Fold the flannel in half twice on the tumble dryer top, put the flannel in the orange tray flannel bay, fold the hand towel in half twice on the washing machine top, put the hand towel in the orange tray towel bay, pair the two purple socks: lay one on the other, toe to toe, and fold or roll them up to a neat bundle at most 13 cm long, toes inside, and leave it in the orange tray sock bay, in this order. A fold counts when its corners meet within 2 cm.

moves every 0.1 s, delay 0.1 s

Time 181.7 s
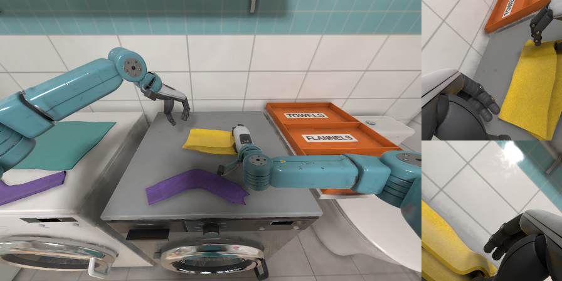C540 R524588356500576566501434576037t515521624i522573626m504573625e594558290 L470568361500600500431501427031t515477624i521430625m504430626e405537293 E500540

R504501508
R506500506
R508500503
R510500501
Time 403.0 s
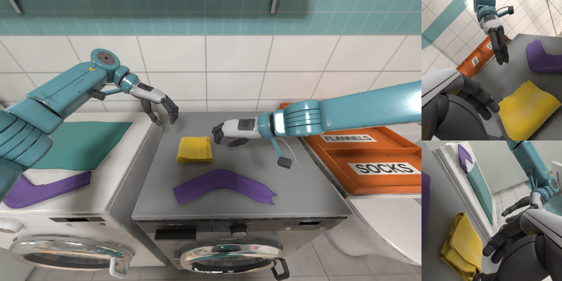C540 R510574337477585547406468511026t515526624i521567625m504568625e600510281 L459567357521598498402521505036t515479624i521427625m504427625e410540296 E500540

R490504504498499502500
R487505505497498503500
R485506506497498504500
R484505506497498504500
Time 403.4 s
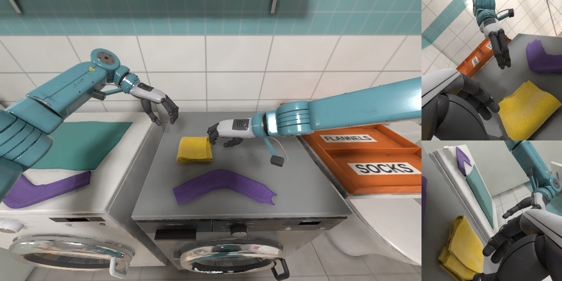C540 R505576338473586542407465511026t515526624i521567625m504568625e596511285 L459567357521598498402521505036t515479624i521427625m504427625e410539296 E500540

R484505505496498504500
R484506505496498504500
R485507505497498504500
R486506505497498503500
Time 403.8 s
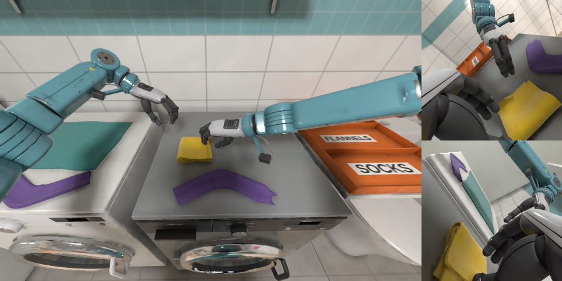C540 R498579340467587537409460510026t515526624i521567625m504568625e589513289 L459567357521598499402521505036t515479624i521427625m504427625e410539296 E500540

R485504505498498503500
R484504504498498503500
R484506504497498503500
R485507504497497503500
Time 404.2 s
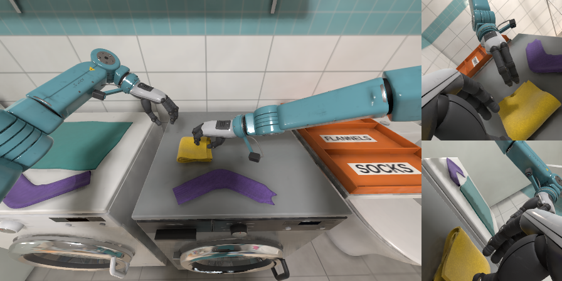C540 R491581342462586532410457509026t515526624i521567625m504568625e583515292 L459567357521598499402521505036t515479624i521427625m504427625e410539295 E500540

R486508504497497504500
R491510503
R496512502
R499510501
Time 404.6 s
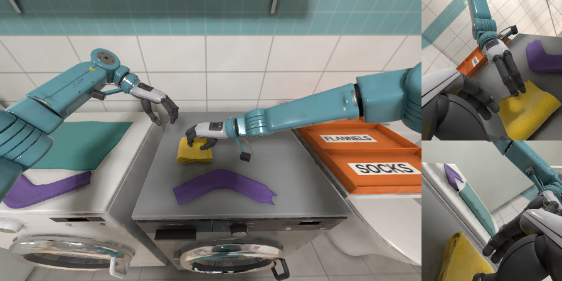C540 R486585343457586528412454508026t515526624i521567625m504568625e579519295 L459567357521598498402521505036t515479624i521427625m504427625e410539295 E500540

R500508501500500500500
hold
hold
hold
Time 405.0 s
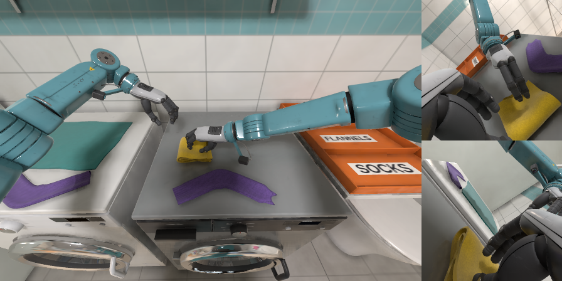C540 R486587344457586528412453508026t515526624i521567625m504568625e579521296 L459567357521598498402521505036t515479624i521427625m504427625e410540296 E500540

R501500500
R502500500
R503500500
R503499500
R504499501
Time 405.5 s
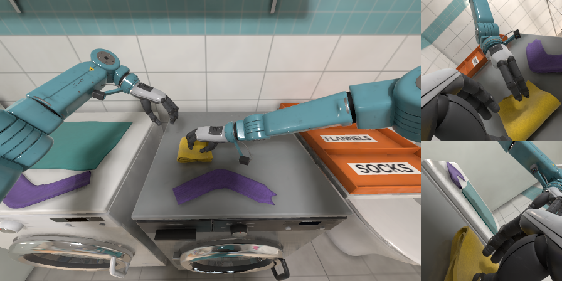C540 R487587344457586528412453508026t515526624i521567625m504568625e579520295 L459567357521598498402521505036t515479624i521427625m504427625e410540295 E500540

R504500501
R504500501
R504500500
R503499500
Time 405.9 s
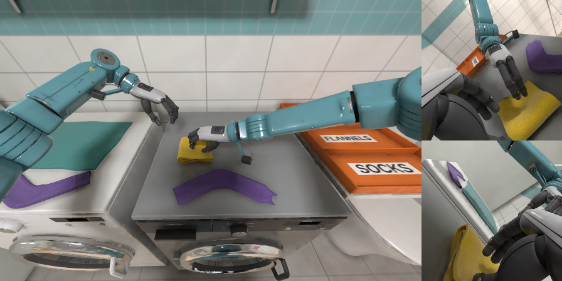C540 R489587344457586528412454508026t515526624i521567625m504568625e580520295 L459567357521598498402521505036t515479624i521427625m504427625e410539295 E500540

R503499500
hold
hold
hold
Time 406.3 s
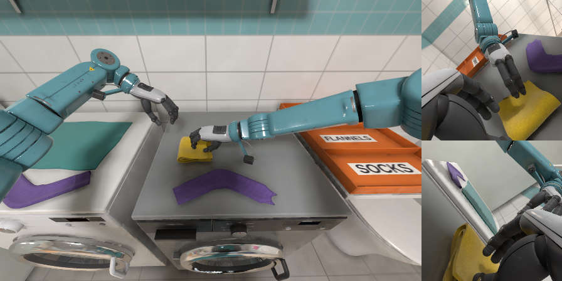C540 R490587344457586528412453508026t515526624i521567625m504568625e581520295 L459567357521598498402521505036t515479624i521427625m504427625e410539295 E500540

R499499500
R498498500500501501500
R496496500
R494496500
R492498500
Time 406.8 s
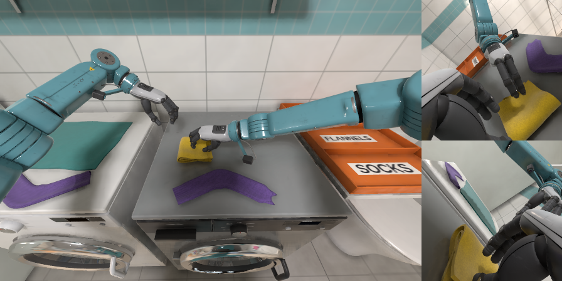C540 R488586344457585528412453508026t515526624i521567625m504568625e580520295 L459567357521598498402521505036t515479624i521427625m504427625e410539295 E500540

R492501500
R495505500
R498508499
R500507499
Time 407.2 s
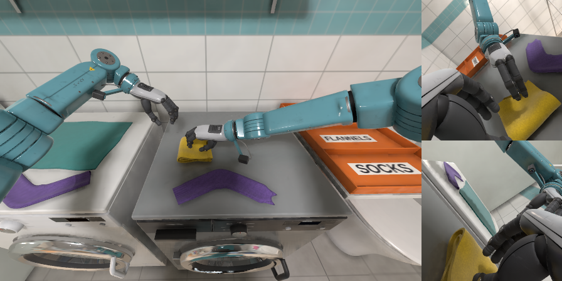C540 R486587344457586528412453509026t515526624i521567625m504568625e579522296 L459567357521598498402521505036t515479624i521427625m504427625e410540295 E500540

R500505500
hold
hold
hold
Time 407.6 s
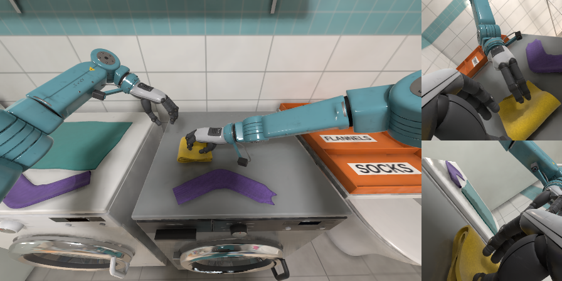C540 R486588344457586528412453508026t515527624i521567625m504568625e579523296 L459567357521598498402521505036t515479624i521427625m504427625e410540296 E500540

hold
R501501500
R503500501
R504500501
R504500501
R504501501500499500500t500498501
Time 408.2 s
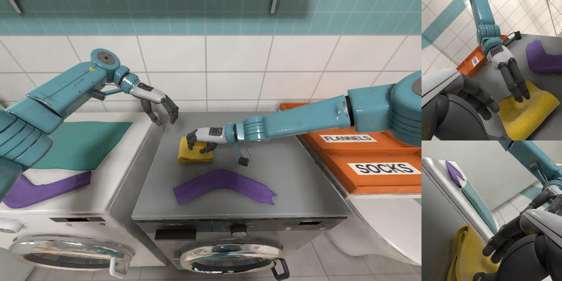C540 R487588344457586528412453508025t515527624i521567625m504568625e580523296 L459567357521598498402521505036t515479624i521427625m504427625e410540295 E500540

R505501501
R504500501
R503500500
R502501500t500498500
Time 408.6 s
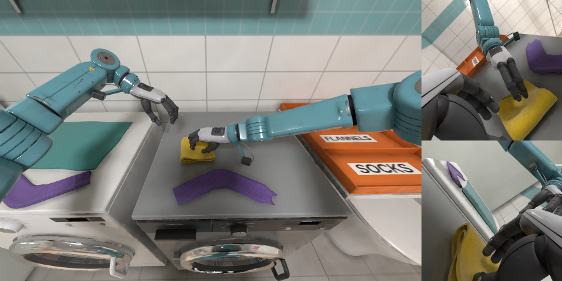C540 R489588344456585528412453508025t515527625i521567625m504568625e581522295 L459567357521598498402521505036t515479624i521427625m504427625e410540296 E500540

hold
R501501500
Rt500497500
hold
hold
